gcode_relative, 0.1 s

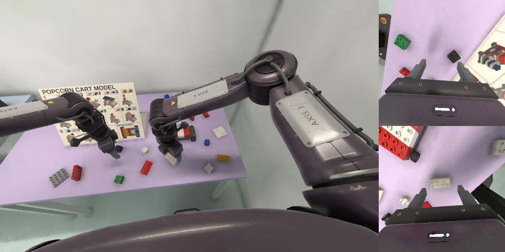R 420 41 73, -1 -1 -100, -74 -67 1, 80. L 477 306 75, 0 -1 -100, 92 39 0, 80. Base. Camera 131 -5 665, 60 -7 -80, -11 -99 0

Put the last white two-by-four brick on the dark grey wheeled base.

T1 G91 G1 X0.5 Y0.8 Z-6.7
T2 G91 G1 X-8.2 Y27.4 Z-1.0 A0.2 B0.2 C2.2 S79.6
